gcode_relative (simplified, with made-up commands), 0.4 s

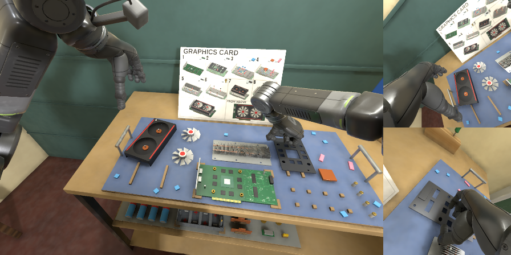R 626 -239 36, 2 0 -100, 0 -100 0, 25, tips 16 19 107, 17 73 108, 6 44 74, -10 40 66, -21 39 59. L 489 209 302, 0 0 -100, -100 0 0, 96, tips 15 12 123, 21 -106 124, 4 -106 125, -13 -107 122, -28 -104 102. Base. Camera 148 13 515, 73 12 -68, 14 -99 -2

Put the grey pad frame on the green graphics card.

T1 G91 G1 X-0.2 Y0.4 Z-5.1 A0.0 B0.0 C0.0 S15.8
T1 M100 (thumb) 0.8 3.5 -2.9
T1 M100 (index) 0.0 -1.7 -0.9
T1 M100 (middle) 0.0 0.1 -0.3
T1 M100 (ring) 0.2 -0.1 -0.9
